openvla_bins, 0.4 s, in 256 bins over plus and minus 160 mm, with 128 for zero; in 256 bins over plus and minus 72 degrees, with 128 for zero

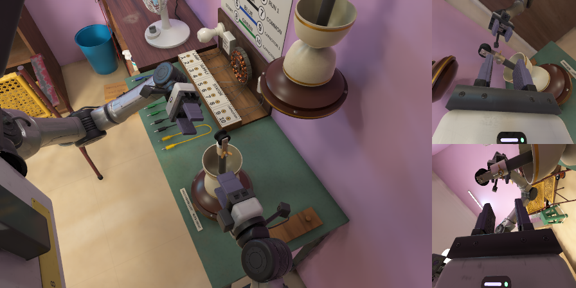R 20 90 642, -42 -70 57, -10 66 74, 40. L -61 -51 739, 39 76 -52, -39 65 66, 40. Base. Camera 866, -2 -56 -83

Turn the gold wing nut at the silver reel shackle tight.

done
